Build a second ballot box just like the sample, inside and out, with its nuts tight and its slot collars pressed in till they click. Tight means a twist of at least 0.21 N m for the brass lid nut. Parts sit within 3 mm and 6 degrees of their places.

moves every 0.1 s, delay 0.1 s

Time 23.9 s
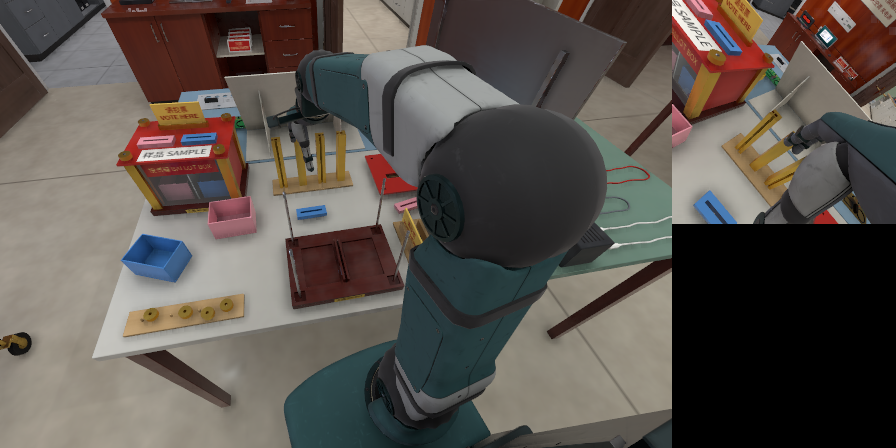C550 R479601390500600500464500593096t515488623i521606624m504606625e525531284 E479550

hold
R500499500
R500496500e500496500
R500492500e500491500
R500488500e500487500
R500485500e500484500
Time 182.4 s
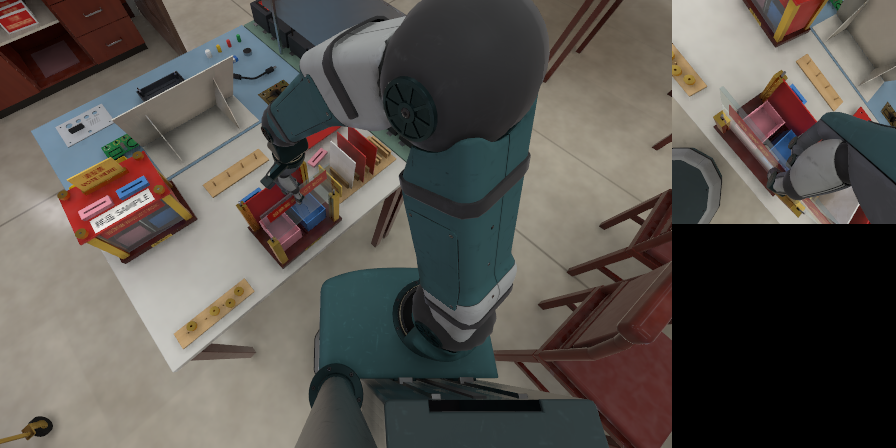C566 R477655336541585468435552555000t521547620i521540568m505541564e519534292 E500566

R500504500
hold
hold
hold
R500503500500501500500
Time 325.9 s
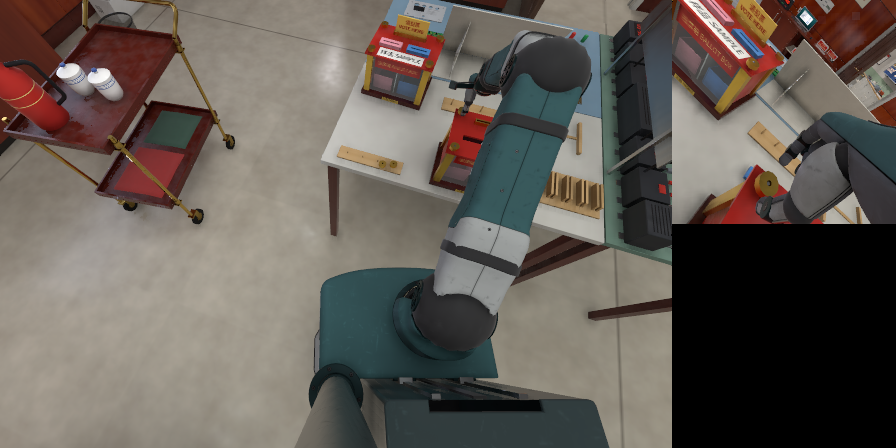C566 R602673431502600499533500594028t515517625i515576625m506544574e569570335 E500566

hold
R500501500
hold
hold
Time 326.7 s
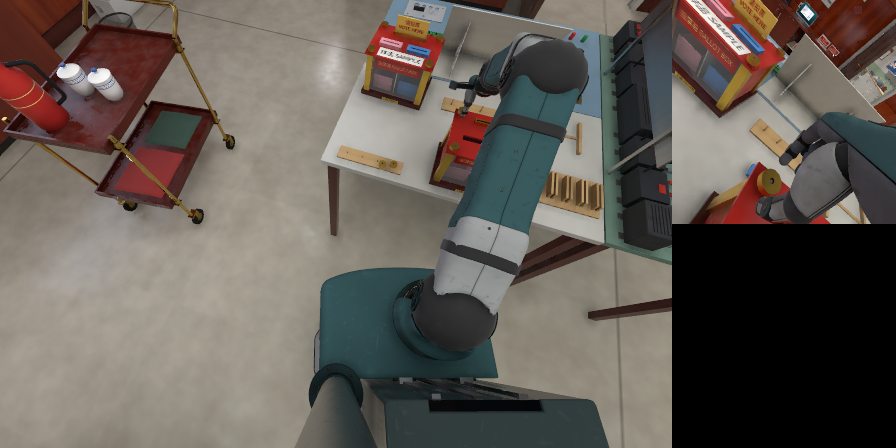C566 R602675431501600500534500594028t515517625i515576625m506544574e569572336 E500566

hold
hold
hold
Rt500505500i500495500
hold
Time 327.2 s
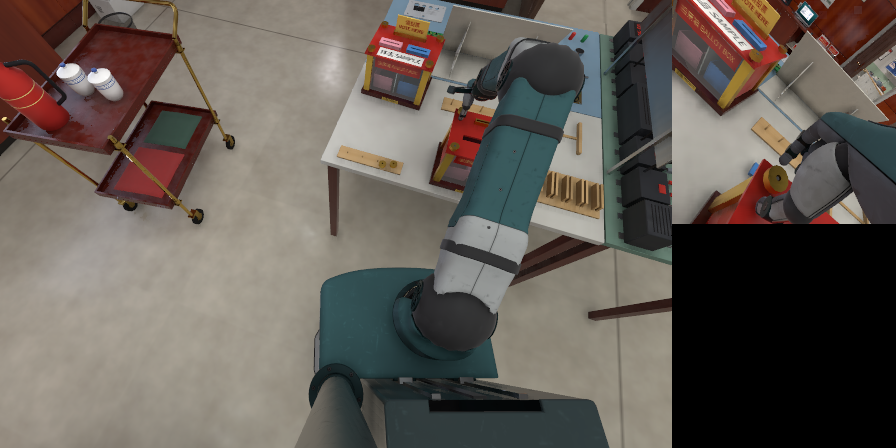C566 R602677431501600500534500594028t515517625i515576625m506544574e569573336 E500566

Rt500505500i500495500
Rt500505500i500495500
Rt500505500i500495500
Rt500506500i500495500
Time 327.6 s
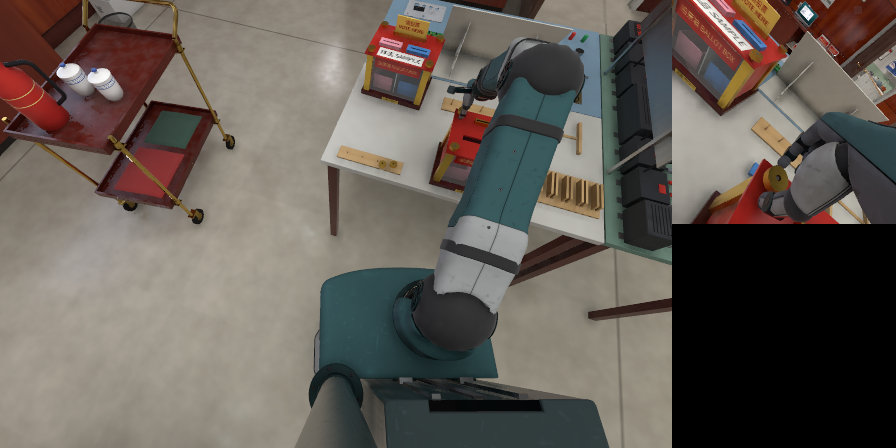C566 R602677431501600500534500594019t515523625i515570626m506544574e569573336 E500566

Rt500506500i500494500
Rt500501500i500494500
R500500500t500502499i500499499
Rt500506498i500495498m500500499
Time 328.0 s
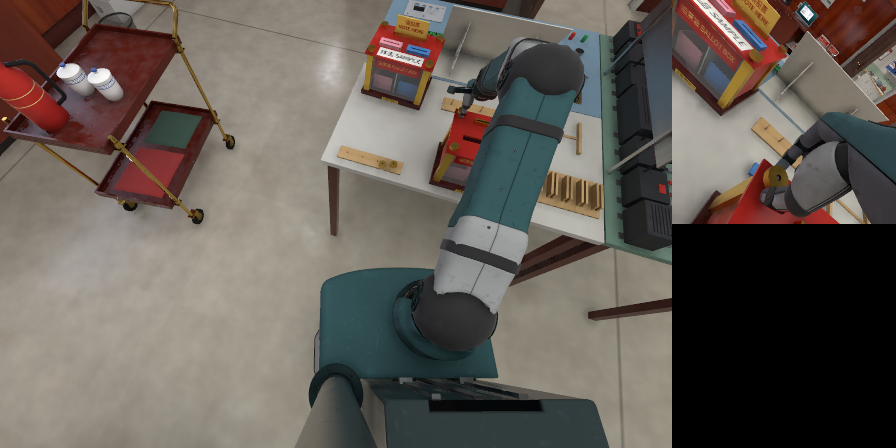C566 R602677431501600500534500594013t515527625i515565625m506544574e569573336 E500566

Rt501511497i501492497m500500497
Ri501492498
R500500500m500500497
Rt500509498m500500497
Rm500500497
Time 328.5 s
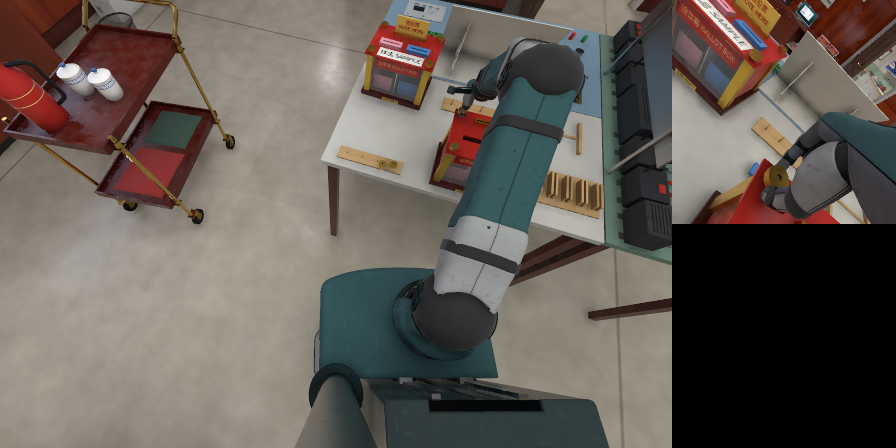C566 R602677431501600500534500594011t515528624i515564625m506544571e569573336 E500566

hold
Rm500500497
hold
Rm500500497
hold
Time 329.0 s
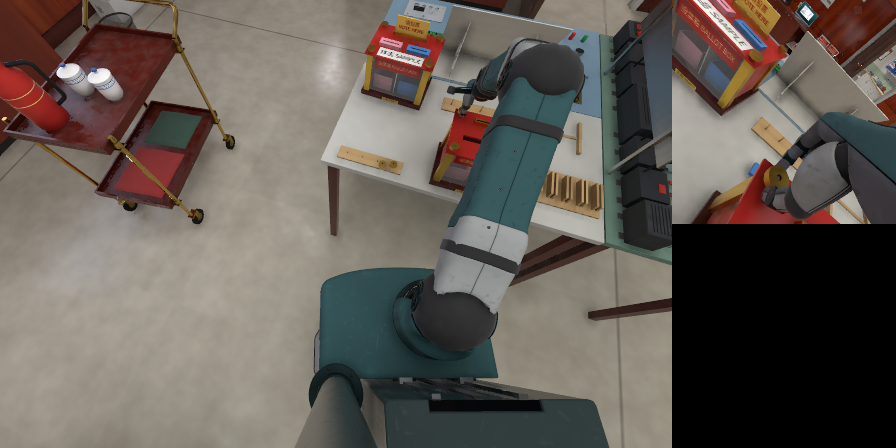C566 R602677431501600500534500594011t515528624i515564625m506544566e569573336 E500566

Rm500500497
hold
hold
hold
hold
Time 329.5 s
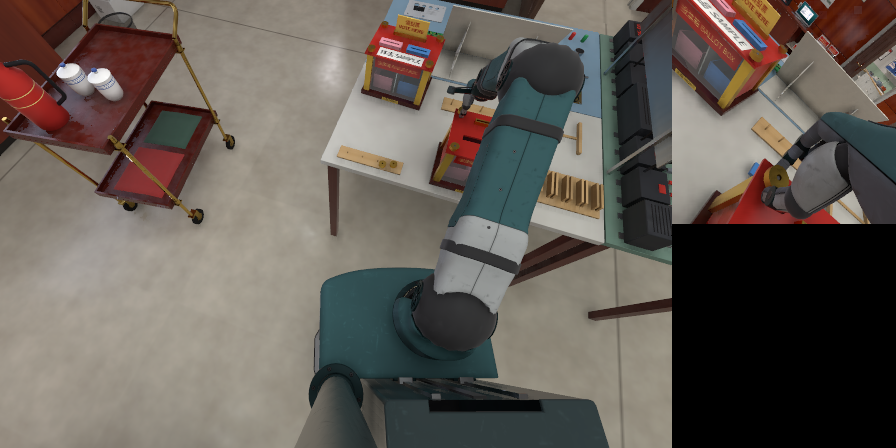C566 R602677431501600500534500594012t515528624i515565625m506544563e569573336 E500566

hold
Rt500504499i500497499m500500501
Rt500496500i500504500m500500502
Rt498495500i502505500m500500503
Rt493497500i507502500m500500503
Rt487502500i512498500
Rt486507500i514493500m500500502
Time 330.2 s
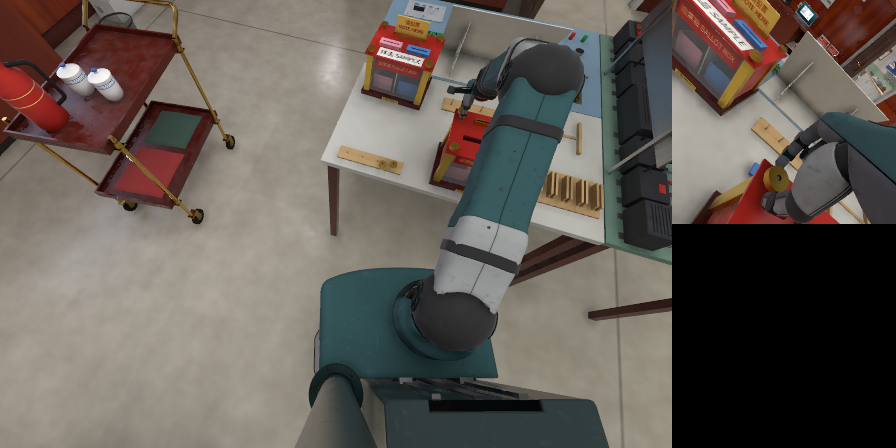C566 R602677431501600500534500594017t508524624i523568625m506544567e569573336 E500566

Rt490508500i509493500
Rt498509500i502492499m500500502
Rt505510499i496491498
Rt508510499i494490498
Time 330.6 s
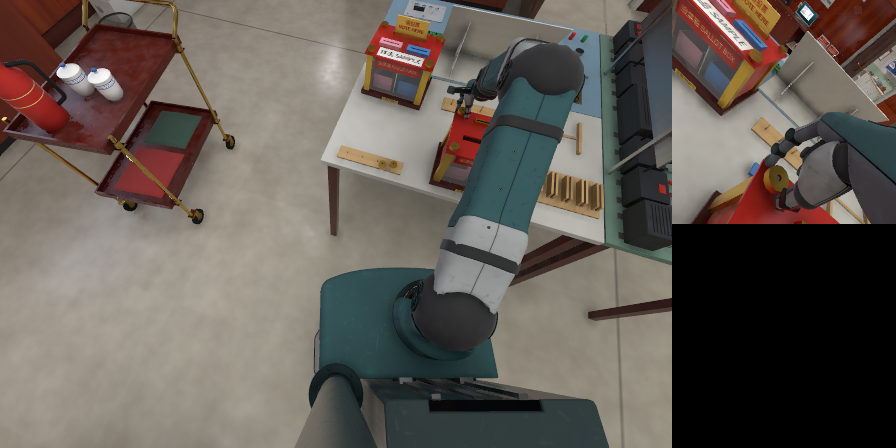C566 R602677431501600500534500594002t500534625i530558625m506544569e569573336 E500566

Rt508505500i495494499
hold
Rt508504499i495495497m500500501
Rt510505499i495495497
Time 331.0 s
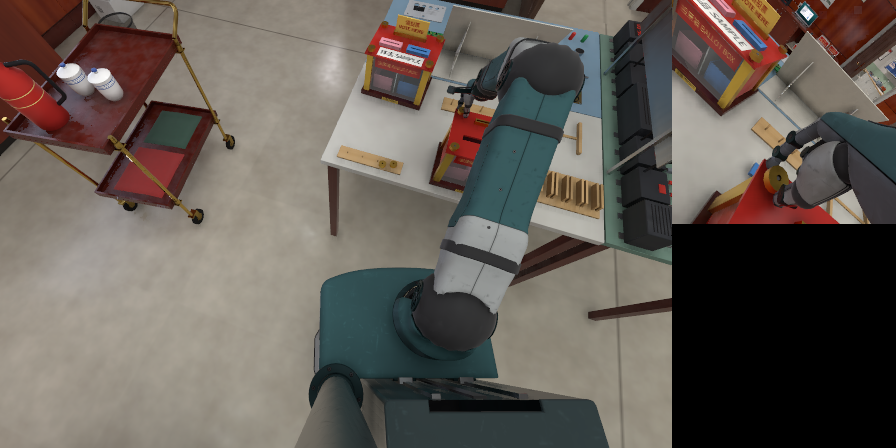C566 R602677431501600500534500594004t502533625i527559625m506544569e569573336 E500566

Rt511505498i494495497
Rt511506498i494494497
Rt511507498i494494498
Rt510508498i495493498
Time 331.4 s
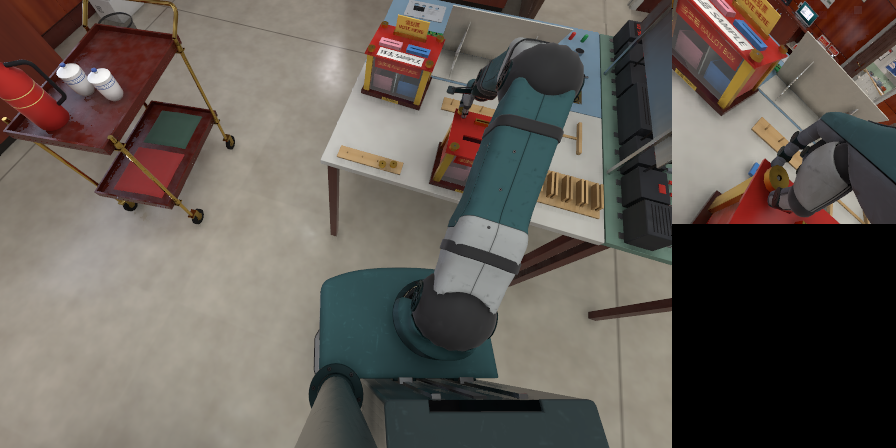C566 R602677431501600500534500594010t509529625i520563625m506544570e569573336 E500566

Rt509509498i496492498
Rt504499500i497501500
Rt502496500i499504500
Rt500496500i500504500
